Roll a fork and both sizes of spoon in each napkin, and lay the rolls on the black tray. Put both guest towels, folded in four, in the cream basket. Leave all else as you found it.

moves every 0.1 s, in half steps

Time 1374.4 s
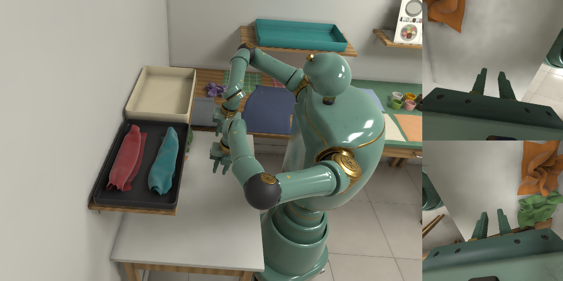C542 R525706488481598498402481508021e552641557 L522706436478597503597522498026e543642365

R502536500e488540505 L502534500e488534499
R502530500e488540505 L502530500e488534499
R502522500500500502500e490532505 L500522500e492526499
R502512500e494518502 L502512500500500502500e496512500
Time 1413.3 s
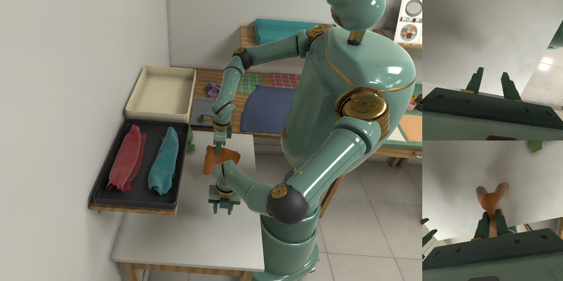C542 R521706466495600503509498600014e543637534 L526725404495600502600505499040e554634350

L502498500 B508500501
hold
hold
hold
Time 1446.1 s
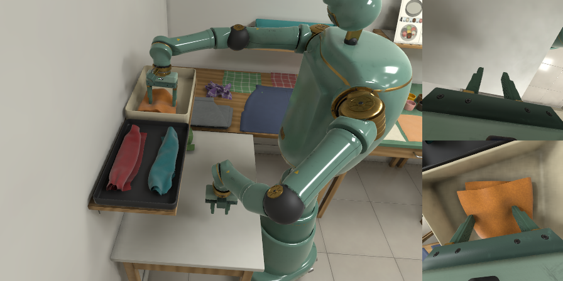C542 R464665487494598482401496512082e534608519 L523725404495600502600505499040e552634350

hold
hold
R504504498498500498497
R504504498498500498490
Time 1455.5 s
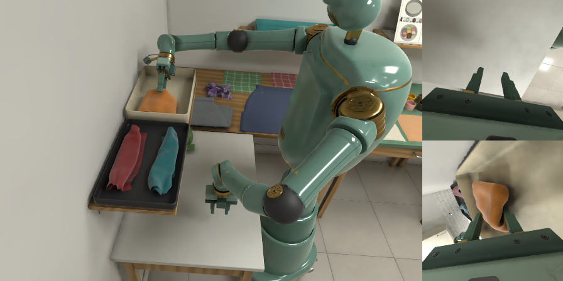C542 R460661499487563424506577563045e538620541 L523725404495600502600505499040e552634350

R500500500500500500493
R500500500
R502498500500500500493
R502498500
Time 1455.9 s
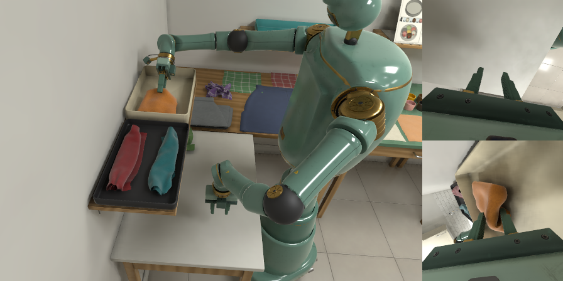C542 R460661499487563424506577563033e538620541 L523725404495600502600505499040e552634350

R502498500500500500493
hold
R500500500500500500493
hold
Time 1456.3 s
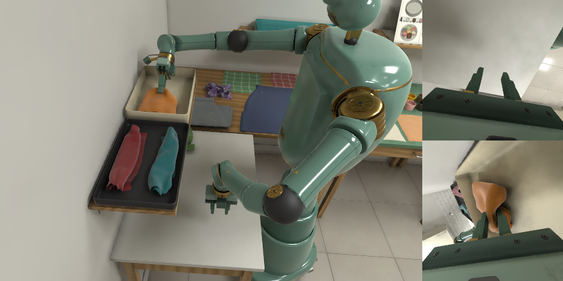C542 R460661499488563424506577563020e538620541 L523725404495600502600505499040e552634350

R500498500500500500493
hold
R502498500500500500494
hold
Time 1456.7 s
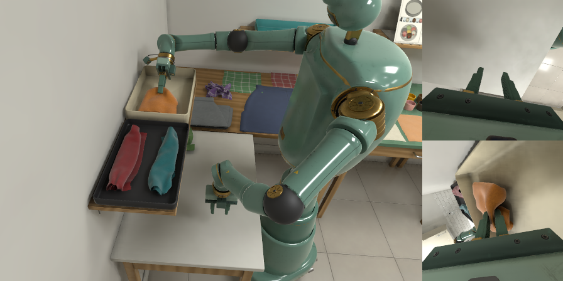C542 R460661499488563424506577563012e538620540 L523725404495600502600505499040e552634350

hold
hold
R500500500500500500495
R500500500500500500504
R502498500500500500504
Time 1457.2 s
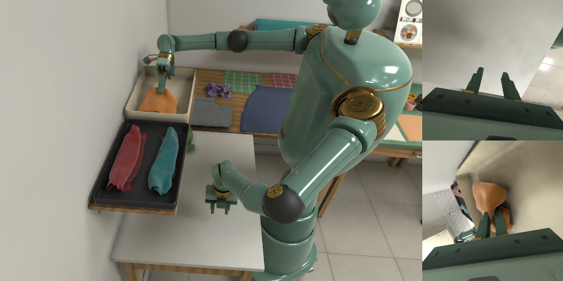C542 R460661499488563424506577563012e538620540 L523725404495600502600505499040e552634350

hold
hold
hold
R500500500
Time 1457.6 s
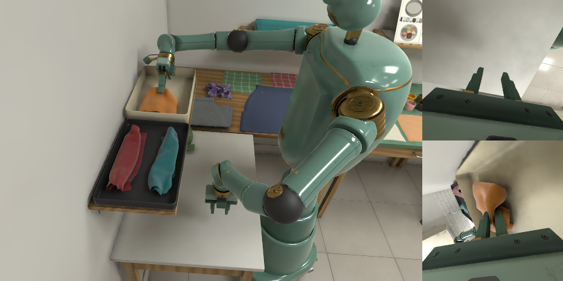C542 R460661500488563424506577563011e538620541 L523725404495600502600505499040e552634350

hold
hold
hold
R502492504506500500500
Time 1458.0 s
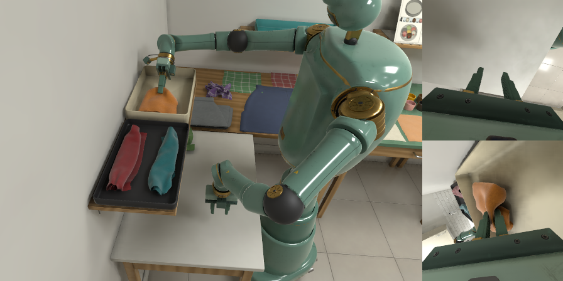C542 R460661500488563424506577563011e538620540 L523725404495600502600505499040e552634350

R503486510512500499500
R503478516520500499500
R505472522526500499500
R507464526528500498500
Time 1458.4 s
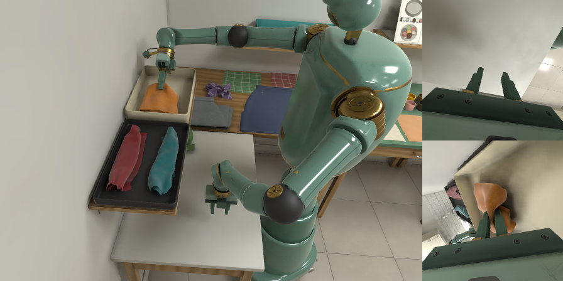C542 R460657502488573433506568573011e539615544 L523725404495600502600505499040e552634350

R506462530528500498500
R506460530530500498500
R506458530532500498500
R508456532534500498500
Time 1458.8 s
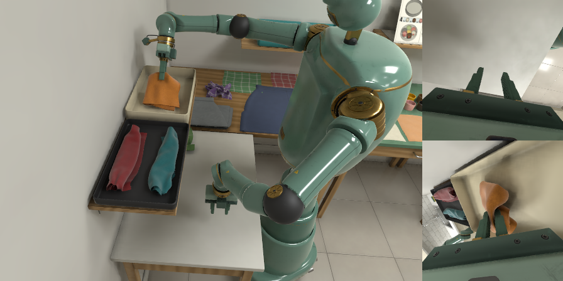C542 R461649508488584447507554584011e539606546 L523725404495600502600505499040e552634350

R508454534536500498500
R510454534536500498500
R512454533536500498500
R512454533536500498500
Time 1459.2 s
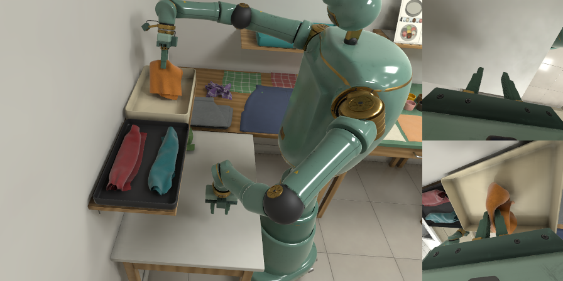C542 R463640515489595469507531595011e539596545 L523725404495600502600505499040e552634350

R512456533536500498500
R510460538532500498500
R508464544530500498500
R509464548528500498500
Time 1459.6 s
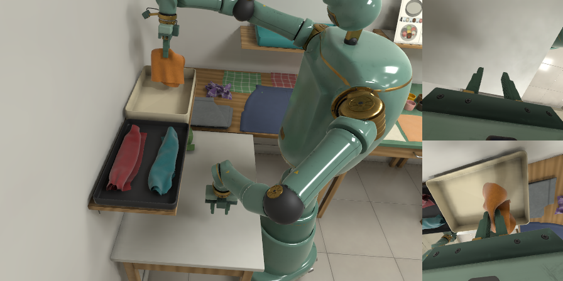C542 R465630524490599495508506600011e540587542 L523725404495600502600505499040e552634350

R509466548526500499500
R508474540520500499500
R506484528514500499500
R503492514
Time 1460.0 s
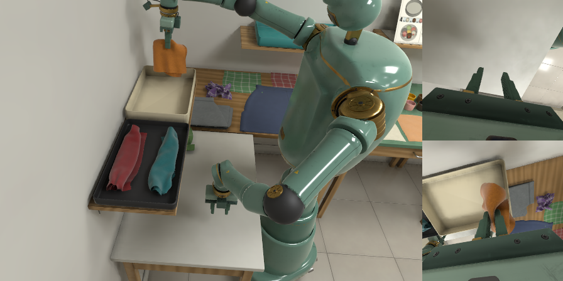C542 R466625531490599508508492599011e541583541 L523725404495600502600505499040e552634350

hold
hold
hold
R502500500502500500500
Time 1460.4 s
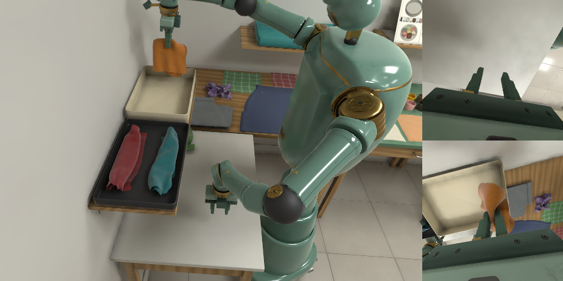C542 R466625532490599510508491599011e541583541 L523725404495600502600505499040e552634350

hold
hold
hold
hold
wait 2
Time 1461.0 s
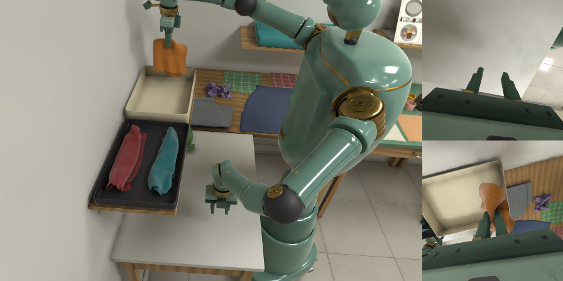C542 R466625532490599511508490599011e541583541 L523725404495600502600505499040e552634350

hold
hold
R503498514502500500500
R504500530
R505502550504500500500
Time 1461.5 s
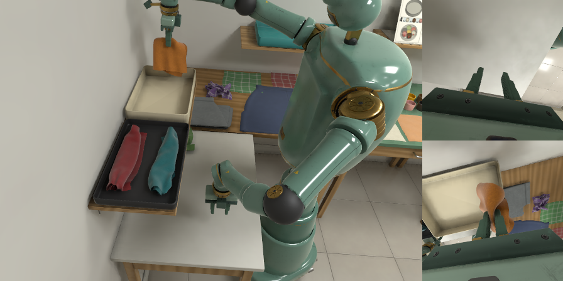C542 R466625536490599511507490599011e541583542 L523725404495600502600505499040e552634350

R506504564506500500500
R504504570506500502500
R502504572508500502500
R502504572508500502500
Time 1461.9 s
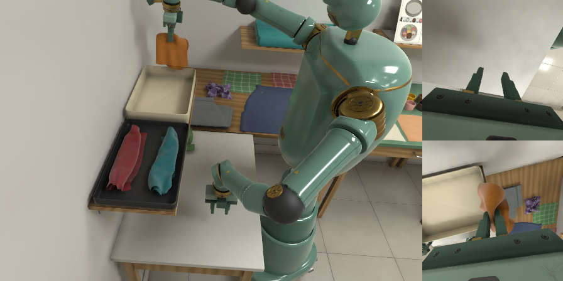C542 R467626551490598515507485599011e543584548 L523725404495600502600505499040e552634350

R504508566508500502500
R505518550510500499500
R504530534514500499500
R499538518518498499500
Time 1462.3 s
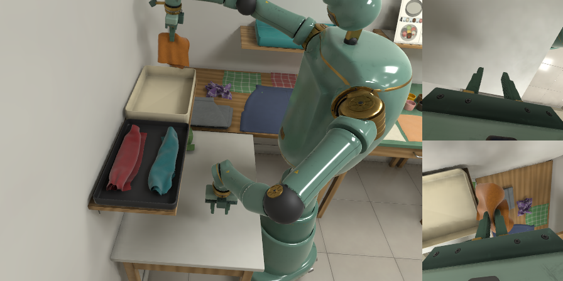C542 R467630560490597521507480598011e544586552 L523725404495600502600505499040e552634350

R496540508520500499500
R498538496522500499500
R499532488522500499500
R501526478522500499500
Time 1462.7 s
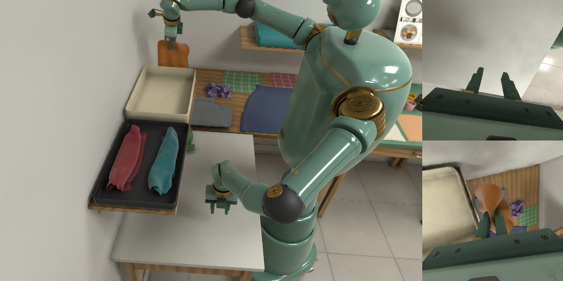C542 R467639560490592537507464593011e543589551 L523725404495600502600505499040e552634350

R503524474522500499500
R500524470522500499500
R498522472522500497500
R496520470522500497500
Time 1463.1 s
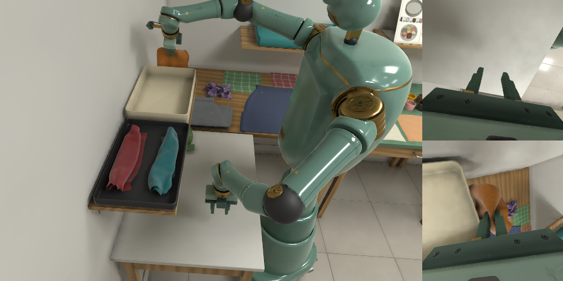C542 R466644554492587549506451587011e540590546 L523725404495600502600505499040e552634350

R496518472522500499500
R498516472522500499500
R501516474520500499500
R499514474518500499500
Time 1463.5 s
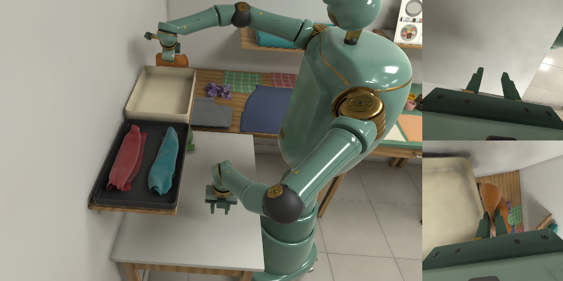C542 R466648548492577563506437578011e537593537 L523725404495600502600505499040e552634350

R499514474516500499500
R501512474516500499500
R501512474516500499500
R501508480514500499500
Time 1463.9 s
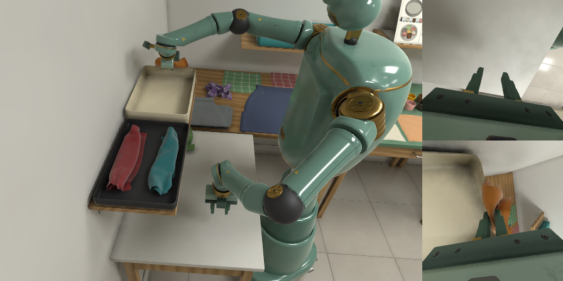C542 R465651543493571570506430571011e535596529 L523725404495600502600505499040e552634350

R501504488510500499500
R502500494
hold
hold
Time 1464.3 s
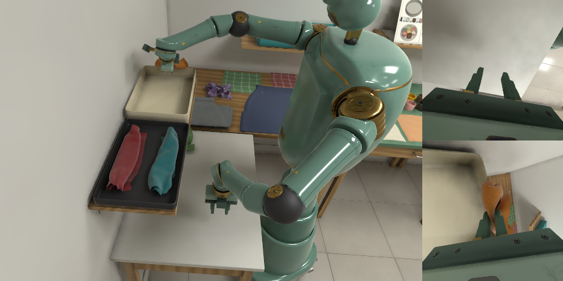C542 R466652541493568573505427568011e535598526 L523725404495600502600505499040e552634350

hold
hold
hold
hold
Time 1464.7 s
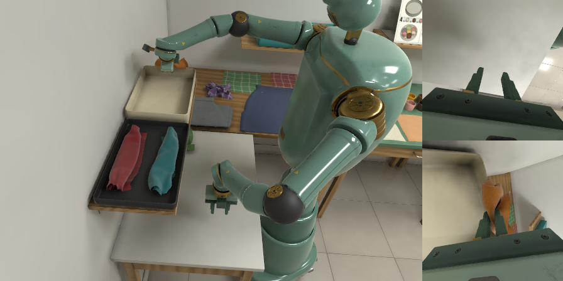C542 R466652541493568573505427568011e535598526 L523725404495600502600505499040e552634350

hold
R500500494
R499502488
R499504476
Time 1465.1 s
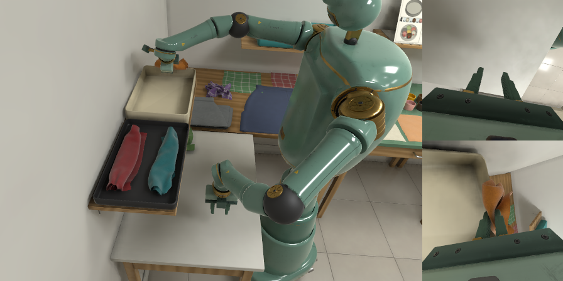C542 R465652539493568573505427568011e535598525 L523725404495600502600505499040e552634350

R496506468502502500500
R496508466
R498508466502500500500
R498510466
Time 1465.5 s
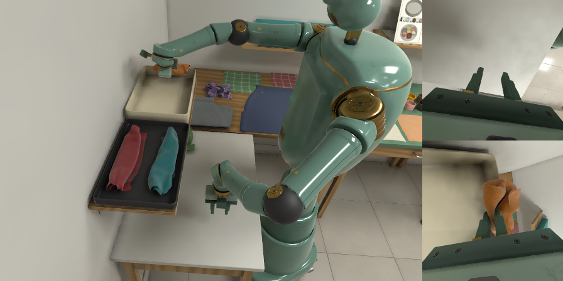C542 R464654533494568573506427568011e534602517 L523725404495600502600505499040e552634350

R500514466500498502500
R500514466498498502500
R502514466498498502500
R502514466498498502500
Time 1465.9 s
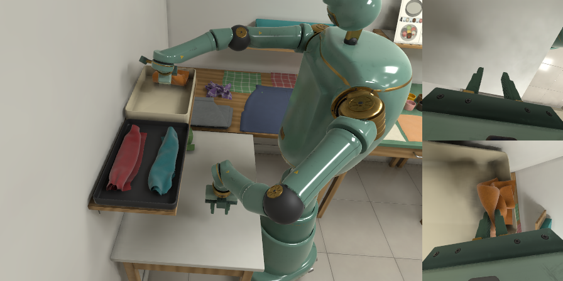C542 R465657525492569572506428569011e535605512 L523725404495600502600505499040e552634350

R500514468498496502500
R500512468498498502500
R502512466498498502500
R502512468498498504500
